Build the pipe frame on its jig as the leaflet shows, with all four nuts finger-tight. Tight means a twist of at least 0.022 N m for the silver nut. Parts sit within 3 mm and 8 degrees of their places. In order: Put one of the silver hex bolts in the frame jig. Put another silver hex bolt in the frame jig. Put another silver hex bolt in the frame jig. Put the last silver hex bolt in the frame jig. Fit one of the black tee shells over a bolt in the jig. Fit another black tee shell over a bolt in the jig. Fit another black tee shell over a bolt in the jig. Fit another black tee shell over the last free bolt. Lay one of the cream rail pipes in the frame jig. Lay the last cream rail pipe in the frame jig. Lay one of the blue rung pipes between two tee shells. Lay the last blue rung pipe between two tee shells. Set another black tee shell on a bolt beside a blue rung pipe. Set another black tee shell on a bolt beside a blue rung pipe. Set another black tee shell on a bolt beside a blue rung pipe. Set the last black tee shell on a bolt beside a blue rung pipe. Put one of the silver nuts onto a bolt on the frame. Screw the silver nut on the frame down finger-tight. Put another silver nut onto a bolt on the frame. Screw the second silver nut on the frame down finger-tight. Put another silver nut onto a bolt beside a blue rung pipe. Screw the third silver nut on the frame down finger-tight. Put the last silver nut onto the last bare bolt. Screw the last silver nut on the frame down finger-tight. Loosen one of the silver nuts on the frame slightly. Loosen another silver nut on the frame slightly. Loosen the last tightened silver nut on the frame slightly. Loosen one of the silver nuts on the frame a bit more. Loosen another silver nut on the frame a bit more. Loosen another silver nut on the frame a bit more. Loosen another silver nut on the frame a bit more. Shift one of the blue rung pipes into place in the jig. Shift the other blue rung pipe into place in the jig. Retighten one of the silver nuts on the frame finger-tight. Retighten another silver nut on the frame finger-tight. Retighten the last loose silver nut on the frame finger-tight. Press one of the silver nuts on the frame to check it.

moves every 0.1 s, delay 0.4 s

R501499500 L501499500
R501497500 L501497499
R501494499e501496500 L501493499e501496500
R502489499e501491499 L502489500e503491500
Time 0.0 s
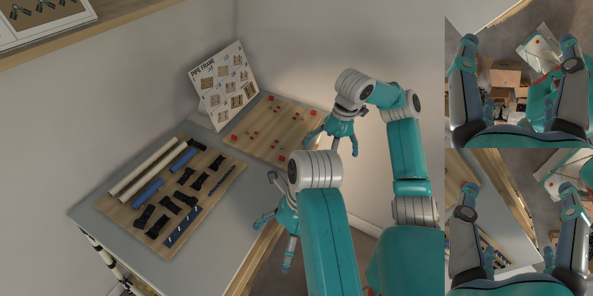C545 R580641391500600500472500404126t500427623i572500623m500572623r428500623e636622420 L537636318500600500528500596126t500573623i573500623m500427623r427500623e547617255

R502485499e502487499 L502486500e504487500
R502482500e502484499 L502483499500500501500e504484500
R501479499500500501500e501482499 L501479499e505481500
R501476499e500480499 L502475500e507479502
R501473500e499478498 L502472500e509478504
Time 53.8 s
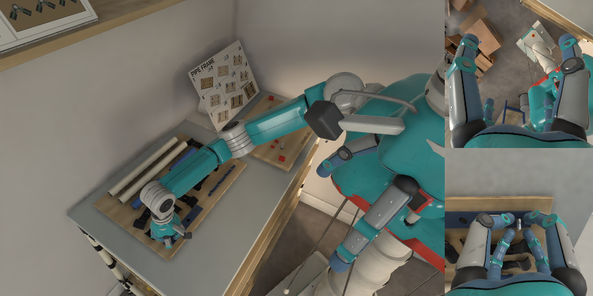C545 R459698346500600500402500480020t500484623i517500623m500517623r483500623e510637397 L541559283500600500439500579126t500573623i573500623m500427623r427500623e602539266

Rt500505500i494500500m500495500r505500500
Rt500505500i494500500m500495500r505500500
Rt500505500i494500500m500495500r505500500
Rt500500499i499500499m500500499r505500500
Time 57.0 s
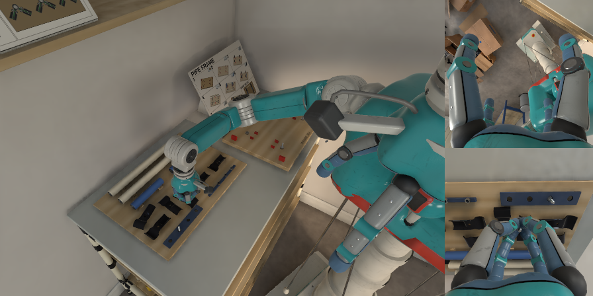C545 R475680378500600500402500480001t500494623i507500624m500509624r492500623e522631438 L541558283500600500439500579126t500573623i573500623m500427623r427500623e602539266

R533498559t500504498i493501497m501492496r506501497
R533499560501499499500
R533500560t500505497i492501495m501491495r507501496
R533502560t500506497i490501495m501490495r508501496
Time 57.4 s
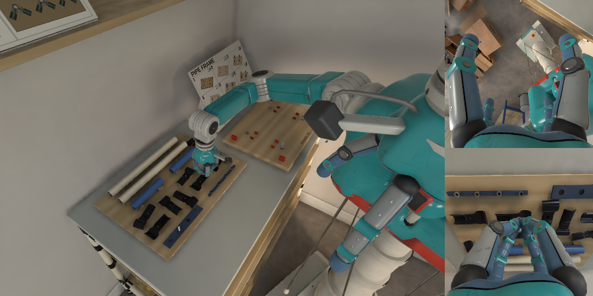C545 R489677404500600499402499480001t500494623i506500623m500509624r492500623e541621460 L541558283500600500439500579126t500573623i573500623m500427623r427500623e602539266

R533503560500500500500i490501494r508501495
R532504559t500505497i492501495m501491495r507501496e557508504
R532504559501500500500t500504498i493501496m501492496r506501497e556527493
R532505559t500505497i492501495m501491495r507501496e549534486
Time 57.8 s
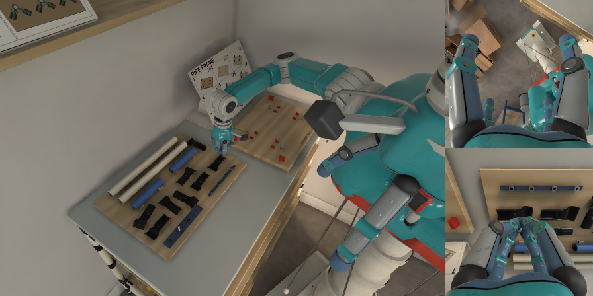C545 R503678431500600500402500479001t500494623i507500624m500509624r492500623e565614472 L541558283500600500439500579126t500573623i573500623m500427623r427500623e602539266

R531506556i491501495m501490495r508501496e539524486
R529508550i490501495r508501496e529518487
R520514534i491501495m501489494r508501496e516515490
R509518516i491501495r508501496e505511494
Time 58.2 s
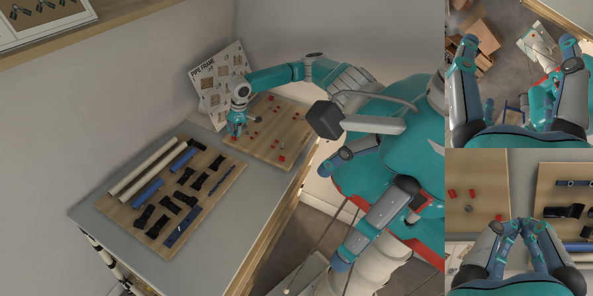C545 R516680457500600499402499479001t500494623i507500624m500509624r492500623e590623471 L541558283500600500439500579126t500573623i573500623m500427623r427500623e602539266

R502511505t500504498i492501496m501491495r507501497
R500503501t500503498i493501497m500492496r505501497
Ri493501497r506501497
Ri493501496r506501497
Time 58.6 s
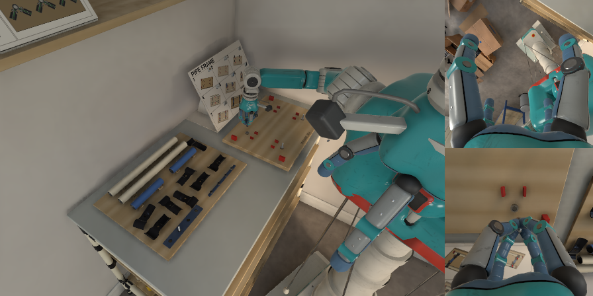C545 R526684475500600500402500479001t500495623i506500623m500509624r492500623e598628467 L541558283500600500439500579126t500573623i573500623m500427623r427500623e602539266

Ri493501496m500491495r506501497
R500498500
hold
R500498499
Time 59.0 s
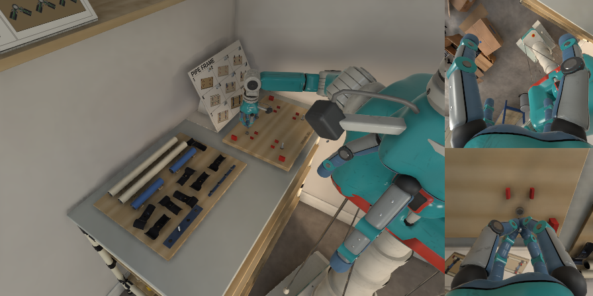C545 R526687477500600500402500478002t500494623i507500624m500509624r492500623e598630466 L541558283500600500439500579126t500573623i573500623m500427623r427500623e602539266

hold
hold
hold
R500508500
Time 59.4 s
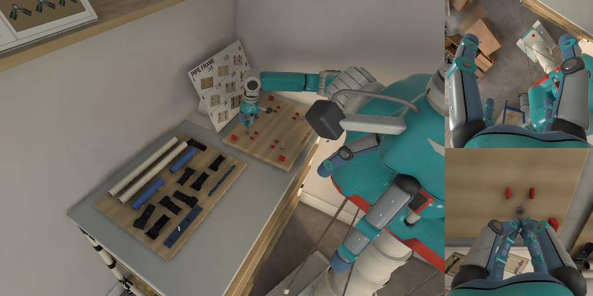C545 R526687477500600500402500478001t500494623i507500624m500509623r492500623e598630466 L541558283500600500439500579126t500573623i573500623m500427623r427500623e602539266

R500516499
R500515500
R499510500500499500500
R500505500
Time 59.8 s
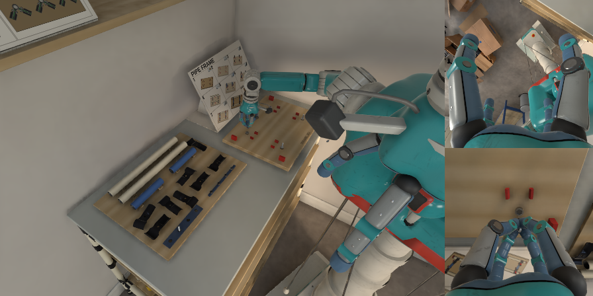C545 R526688476500600500402500478001t500494623i507500624m500509623r492500623e598630466 L541558283500600500439500579126t500573623i573500623m500427623r427500623e602539266

hold
hold
hold
Rt500502499i496501498m500496498r503501498
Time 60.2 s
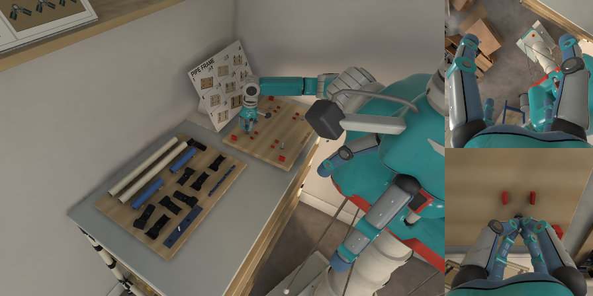C545 R526694476500600500403500478001t500494623i507500624m500509623r492500623e597633465 L541558283500600500439500579126t500573623i573500623m500427623r427500623e602539266

Rt500501500i499500500m500499500r501500500
Rt500498500i502500500m500501500r498500500
Rt500497500i503500500m500502500r497500500
Rt500496499i504500499m500504499r496500499
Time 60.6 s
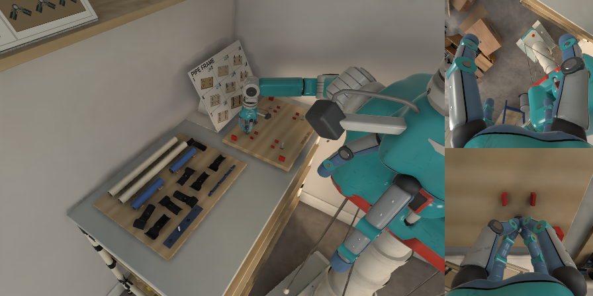C545 R526694476500600500403500478001t500494623i507500624m500509623r492500623e597633465 L541558283500600500439500579126t500573623i573500623m500427623r427500623e602539266

Rt500496500r496500500
Rt500497500i504500500m500501500r498500500
Ri502500500
Rt500499500
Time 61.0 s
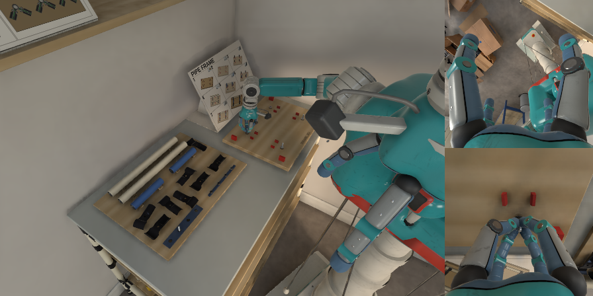C545 R526694476500600500403500478006t500492623i509500624m500511624r490500623e597633465 L541558283500600500439500579126t500573623i573500623m500427623r427500623e602539266

hold
hold
Rt500494500i506500500m500505500r495500500
hold
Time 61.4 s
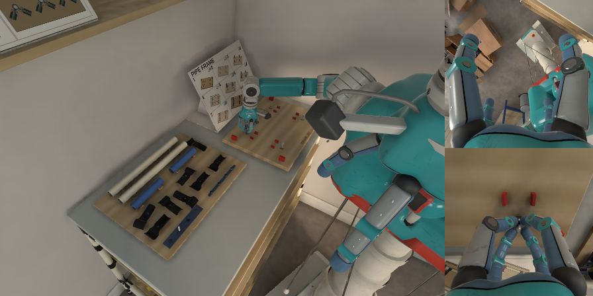C545 R526694476500600500403500478011t500488623i512500623m500513623r487500623e597633465 L541558283500600500439500579126t500573623i573500623m500427623r427500623e602539266

Rm500505500
hold
R500492500
R500481500
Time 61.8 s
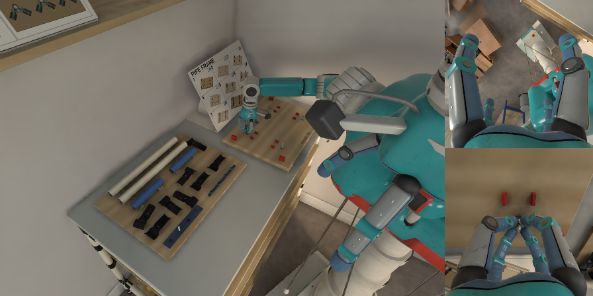C545 R526694476500600500403500478013t500487623i513500623m500513623r487500623e597633465 L541558283500600500439500579126t500573623i573500623m500427623r427500623e602539266

R497472494
R491469484
R483473470
R475483455
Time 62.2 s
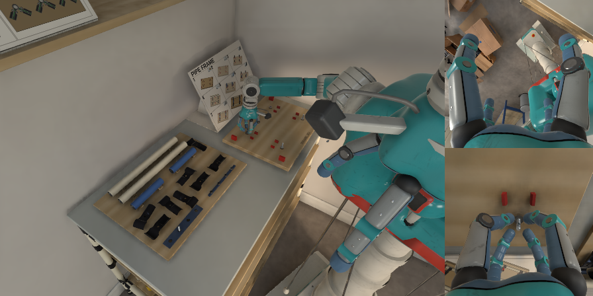C545 R526692476500600500403500478022t500482623i518500623m500518623r482500623e597631466 L541558283500600500439500579126t500573623i573500623m500427623r427500623e602539266

R471490446
R470492443
R470493444e457502500
R470493444e452493501
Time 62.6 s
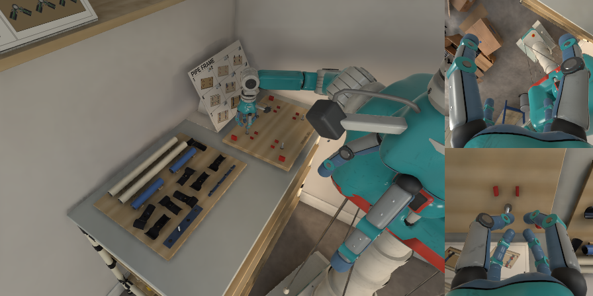C545 R521681466500600500403500478022t500482623i518500623m500518623r482500623e591630467 L541558283500600500439500579126t500573623i573500623m500427623r427500623e602539266

R471494443e448492498
R471496444e447500489
R470497444e446504482
R469497443e444497479
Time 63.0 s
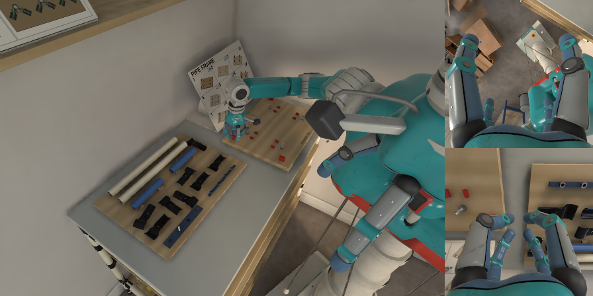C545 R508678441500600501403500478022t500482623i518500623m500518623r482500623e572631467 L541558283500600500439500579126t500573623i573500623m500427623r427500623e602539266

R469499443e446500473
R470500445
R470501445
R470503444e459510456
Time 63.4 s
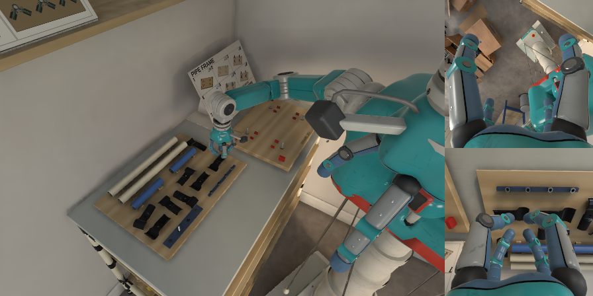C545 R495677415500600501403501478022t500482623i518500623m500518623r482500623e547630459 L541558283500600500439500579126t500573623i573500623m500427623r427500623e602539266

R470504444e461504454
R470504443499501501500e465504450
R471504445
R473505448
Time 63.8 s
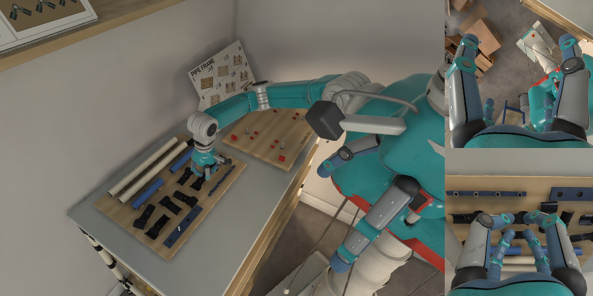C545 R482678390501600501402501478022t500482623i518500623m500518623r482500623e527634441 L541558283500600500439500579126t500573623i573500623m500427623r427500623e602539266

R479508460
R489515477
R496514491
R500506498
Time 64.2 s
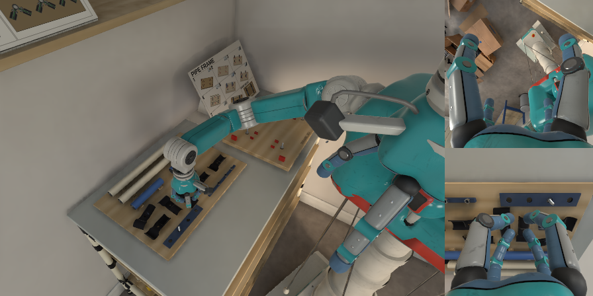C545 R470681368500600500402501479022t500482623i518500623m500518623r482500623e516635424 L541558283500600500439500579126t500573623i573500623m500427623r427500623e602539266

hold
R501498501
hold
hold
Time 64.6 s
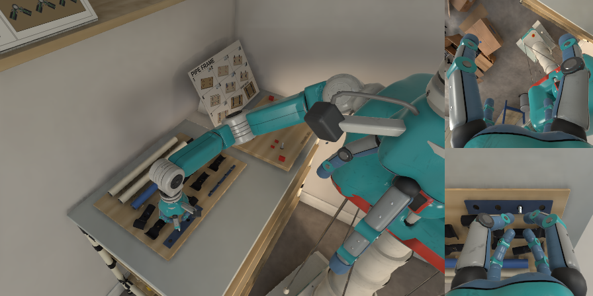C545 R464687356500600500402500479022t500482623i518500623m500518623r482500623e512637410 L541558283500600500439500579126t500573623i573500623m500427623r427500623e602539266

hold
R501498501
hold
R501498501
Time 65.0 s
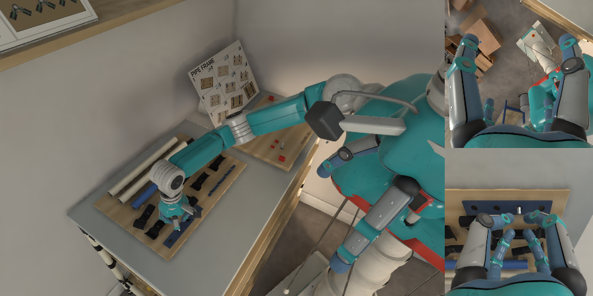C545 R464687356500600500402500479022t500482623i518500623m500518623r482500623e513637410 L541558283500600500439500579126t500573623i573500623m500427623r427500623e602539266

hold
hold
R501511500
R501523499
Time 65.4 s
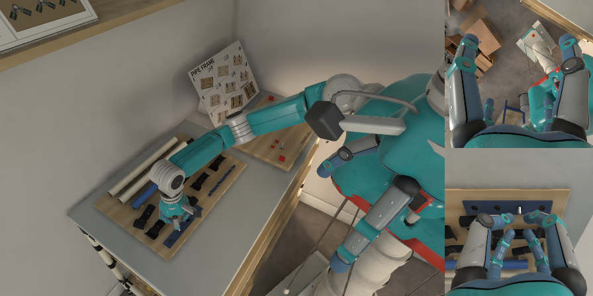C545 R464687356500600500402500479022t500482623i518500623m500518623r482500623e513637411 L541558283500600500439500579126t500573623i573500623m500427623r427500623e602539266

R501524499500499500500
R501518500
R501509500
R501502500
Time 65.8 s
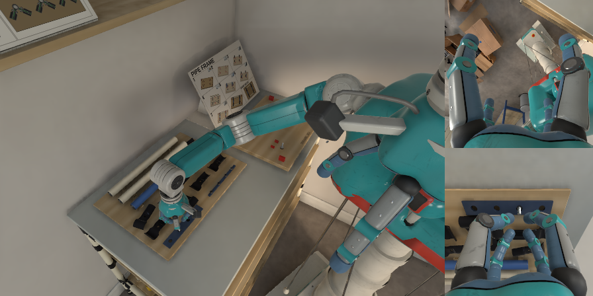C545 R465691356500600500402500479022t500482623i518500623m500518623r482500623e514639410 L541558283500600500439500579126t500573623i573500623m500427623r427500623e602539266

hold
hold
Rt500504500i495500500m500495500r504500500
Rt500505500m500494500
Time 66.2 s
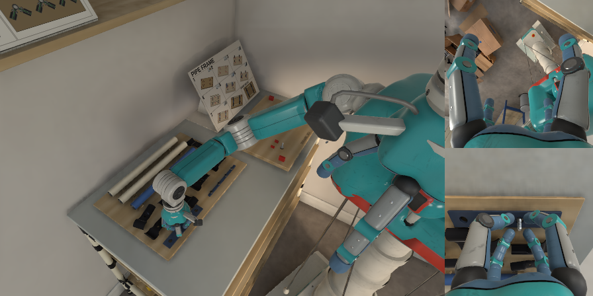C545 R465698356500600500402500478022t500482623i518500623m500518623r482500623e515641408 L541558283500600500439500579126t500573623i573500623m500427623r427500623e602539266

Rt500505500i494500500m500494500r505500500
Rt500505500i494500499m500494499r505500500
Rt500505500i494500499m500494499r505500500
Rt500505500i494500500m500494500r505500500
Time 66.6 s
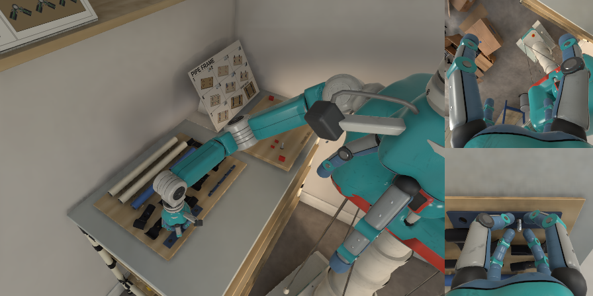C545 R465698356500600500402500478019t500484623i516500624m500516624r484500623e515641409 L541558283500600500439500579126t500573623i573500623m500427623r427500623e602539266

Rt500505500m500495500r505500500
Rt500505500i495500500m500495500r505500500
Rt500500499i499500499m500499499r506500499
Rt500503498i495500498m500494497r504500498
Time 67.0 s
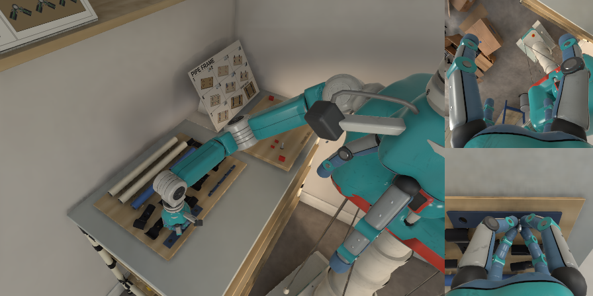C545 R465698356500600500402500478006t500490623i510500623m500509623r489500623e515641409 L541558283500600500439500579126t500573623i573500623m500427623r427500623e602539266

Rt500507496i490500495m500489494r509500495
Rt500507497i491500495m500490495r507500495
R501497500t500505497i493500496m500493496r506500496
R501492500
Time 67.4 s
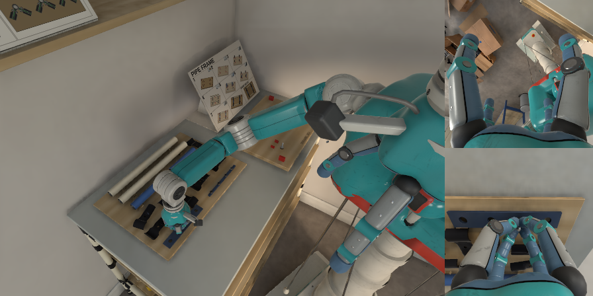C545 R465698356500600500402500478003t500492624i508500624m500508624r492500624e515641409 L541558283500600500439500579126t500573623i573500623m500427623r427500623e602539266

R500483500m500492496
R501471501
R502463504
R506469511i493500496
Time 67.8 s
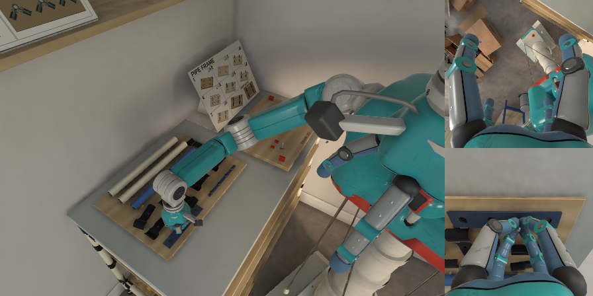C545 R465698356500600500402500478001t500492623i507500624m500507624r492500623e515641409 L541558283500600500439500579126t500573623i573500623m500427623r427500623e602539266

R509481516i492500496
R507492511t500505498
Rr507500497
R501498500t500506497m500491495r507500496
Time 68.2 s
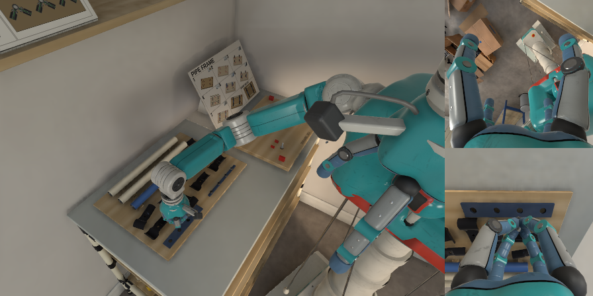C545 R465685357500600500402500478001t500492623i507500623m500507624r492500623e513637413 L541558283500600500439500579126t500573623i573500623m500427623r427500623e602539266

hold
R502498503r508500496
R508497513i491500495
R515495526m500490495
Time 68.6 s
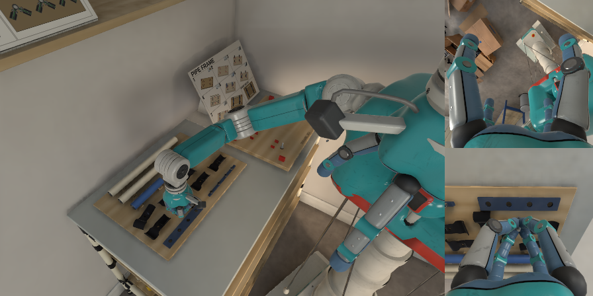C545 R467683361500600500402500478001t500492623i507500623m500507624r492500623e514637416 L541558283500600500439500579126t500573623i573500623m500427623r427500623e602539266

R523494542
R530494553
R534493558t500506497r508500495
R534493559
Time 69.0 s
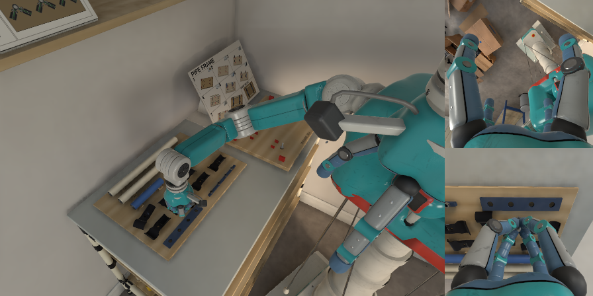C545 R470682365500600500402500478001t500493623i507500623m500507624r492500623e516637422 L540559283500600500439500579126t500573623i573500623m500427623r427500623e602539266

R534494559
R534494559
R534495559
R534495559
